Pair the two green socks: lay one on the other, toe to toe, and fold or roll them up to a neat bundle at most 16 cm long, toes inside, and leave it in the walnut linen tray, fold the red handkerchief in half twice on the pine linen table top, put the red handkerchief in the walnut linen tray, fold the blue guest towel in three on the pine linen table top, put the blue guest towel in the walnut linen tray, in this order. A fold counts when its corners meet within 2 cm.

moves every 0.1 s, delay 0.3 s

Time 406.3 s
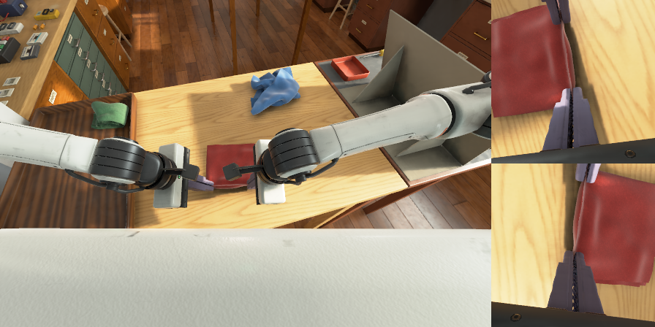C560 R506622303480595525497474597003e589545298 L474621302534591523499525403003e382531283 E500560

R500482514504500499500 L498482514504499501500
R500480515504500499500 L498480516504500501500
R500479516504500500500 L498479517504500501500e500485498
R500479517504500500500 L499479518504500501500
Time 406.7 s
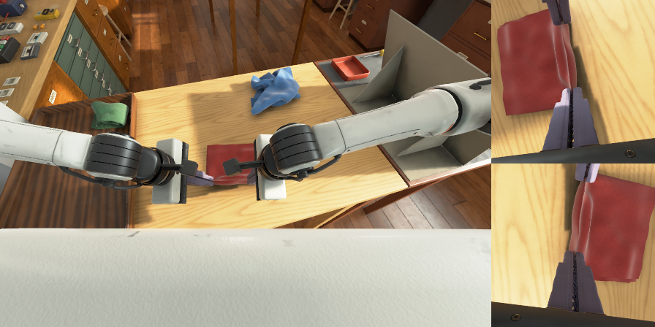C560 R506618306480594529498470595003e590543298 L474617305534590527499529404003e382529282 E500560

R500479518505501500500 L499480518505500501500
R500478519506501500500 L498480518506500501500
R499477520507500500500 L498479518507500501500
R499478520508500500500 L498478519508500500500
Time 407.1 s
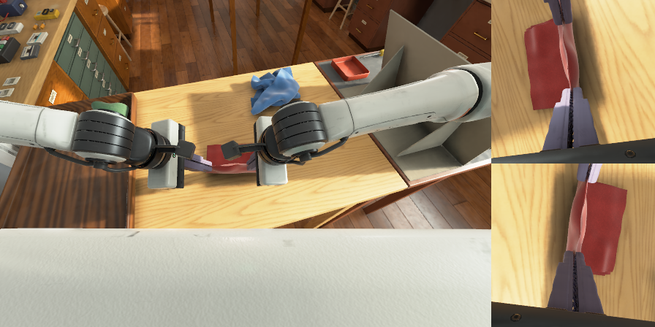C560 R506609313480592534498465594003e590538299 L474609312533589532499535406003e381524281 E500560

R499478520509500500500 L498478520509500500500e498491496
R499479520509500500500 L498478520509500501500
R499479521508500500500 L498479521508499501500
R500482520508500500500 L499481521508499500500
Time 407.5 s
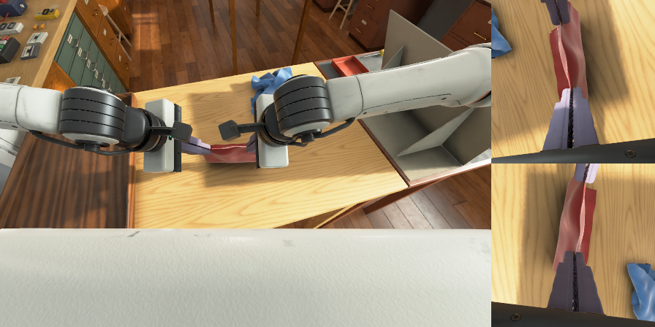C560 R505600321480588543498456590003e590533299 L473600319533585541499544410003e380521280 E500560

R500485520509500500500 L499483520508500500500
R499488520509501500500 L499487520509500501500
R499490521508501500500 L499489522509500501500
R500491521508500500500 L499491522509500500500
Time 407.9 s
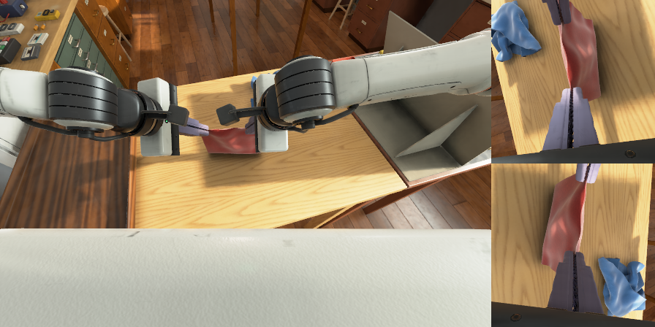C560 R505592330479582553498445584003e590530299 L473591328533579551499555416003e380518279 E500560

R500492520509500500500 L499492520508500500500e502501502
R500493518509500501500 L499494518508500500500
R500495514508500501500 L499495514508500500500
R500497508505500500500 L499497508506500500500
